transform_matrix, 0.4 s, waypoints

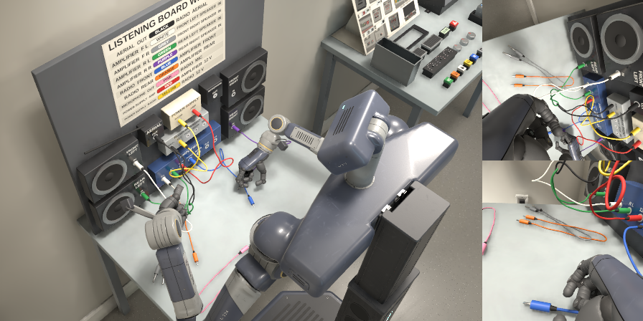R 439 -100 40, -41 32 -86, 49 87 9, 13, tips 17 27 106, 17 66 107, 7 43 74, -10 40 67, -21 39 59. L 395 246 405, 45 -88 -15, -25 -29 93, 12, tips 18 -28 106, 18 -67 108, 7 -44 74, -10 -40 66, -21 -39 59. Base. Camera -272 718 1571, 42 -45 -79, -71 -70 2
right matrix: -0.770 0.492 -0.406 0.439 0.383 0.866 0.322 -0.100 0.509 0.092 -0.856 0.040; gripper: 0.013; thumb: 0.017 0.027 0.106; index: 0.017 0.066 0.107; middle: 0.007 0.043 0.074; ring: -0.010 0.040 0.067; little: -0.021 0.039 0.059
left matrix: 0.859 -0.251 0.447 0.395 0.376 -0.285 -0.882 0.246 0.349 0.925 -0.151 0.405; gripper: 0.012; thumb: 0.018 -0.028 0.106; index: 0.018 -0.067 0.108; middle: 0.007 -0.044 0.074; ring: -0.010 -0.040 0.066; little: -0.021 -0.039 0.059
base: 0.000 0.000 0.000

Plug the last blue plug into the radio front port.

right matrix: -0.867 0.388 -0.312 0.422 0.333 0.918 0.216 -0.078 0.370 0.083 -0.925 0.005; index: 0.016 0.067 0.107; little: -0.021 0.039 0.058
left matrix: 0.859 -0.251 0.447 0.395 0.376 -0.285 -0.882 0.246 0.349 0.925 -0.150 0.405; index: 0.018 -0.067 0.107
